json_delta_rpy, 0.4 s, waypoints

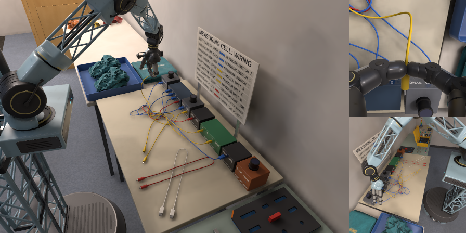R 594 518 167, -10 5 -99, -21 98 7, 0, tips 0 -14 158, 30 105 172, 0 7 160, -30 102 174. Base. Camera 413 -843 909, 19 76 -62, 97 -23 1

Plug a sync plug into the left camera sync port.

{"arm": {"position": {"x": 27.8, "y": 16.1, "z": -43.1}, "rotation": {"roll": 0.2, "pitch": -0.4, "yaw": -0.1}, "thumb": {"thumb_x": 0.0, "thumb_y": 7.0, "thumb_z": -4.1}, "index": {"index_x": 0.0, "index_y": 3.8, "index_z": -2.9}, "middle": {"middle_x": 0.0, "middle_y": -11.7, "middle_z": -7.1}, "ring": {"ring_x": 0.0, "ring_y": 5.8, "ring_z": -4.6}}}
